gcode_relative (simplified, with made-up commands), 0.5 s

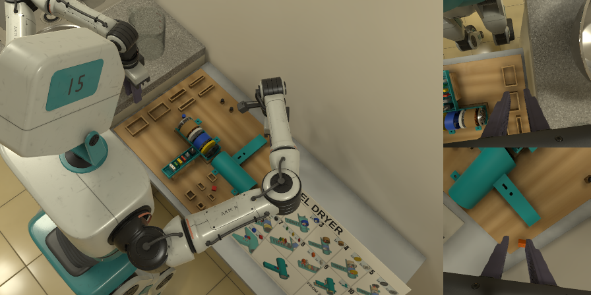R 580 -173 95, 13 -16 -98, 76 65 0, 34. L 334 205 157, 0 0 -100, 1 100 0, 28. Base. Camera -56 -466 1279, 37 29 -89, 72 -69 7

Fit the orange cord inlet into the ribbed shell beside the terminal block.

T1 G91 G1 X32.4 Y-17.4 Z-26.7 A-0.3 B0.0 C-0.3 S33.8
